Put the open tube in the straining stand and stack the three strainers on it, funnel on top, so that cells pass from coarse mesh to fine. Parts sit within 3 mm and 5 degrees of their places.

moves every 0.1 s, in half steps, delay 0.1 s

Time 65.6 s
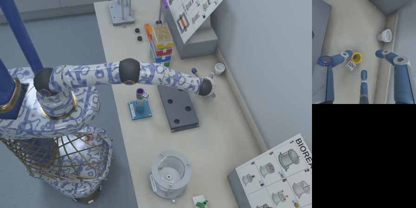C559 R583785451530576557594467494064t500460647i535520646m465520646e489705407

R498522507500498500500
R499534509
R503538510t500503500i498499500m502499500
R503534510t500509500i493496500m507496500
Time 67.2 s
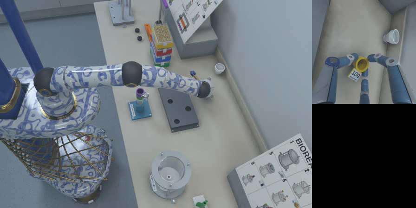C559 R582791452530577556594467496031t500475646i516509643m478516646e489704408

R432432469471496482500t500503499i504503502m501494499
R423434467463492476500t500502499i505503501m500495499
R421434468458486473500i504502501
R419432469458478473500t500503499
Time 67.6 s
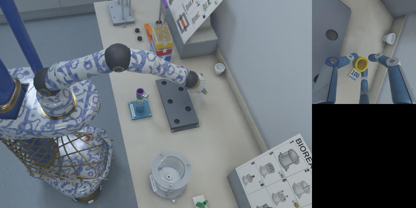C559 R568777445541582540588453508035t500474646i519511645m476515646e473677408

R418430471462468480500t500506498i498499499m506494497
R415430470470462491500t500507498i495497498m509493497
R410434467483458505500t500508498i494497498
R405440465495458516500m509492497
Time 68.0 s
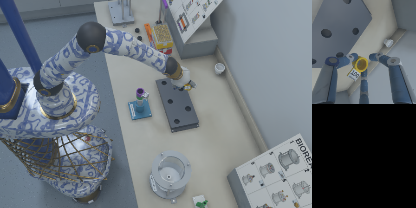C559 R547761438541586531574449543032t500475646i517510644m477515646e454661407

R404452461507460529500t500507498i498499500m507492497e454476473
R402460461516462539500t500505498i502501501m504492498
R402466461524464543500t500503499i504502502m502493499
R403470459527468546500t500502499i505503502m501494499
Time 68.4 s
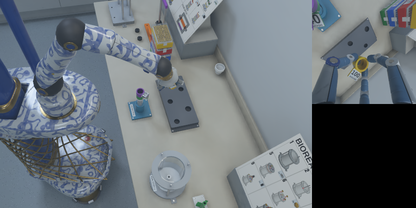C559 R528752431515588544571459558031t500475647i516509644m477515646e447657401

R408478460528474544500i505503501m501496499
R415484463526480536500t500502499i504502501m501497499
R435490474516486524500m501498499
R459496483508492512500t500503499i499500500m504496498
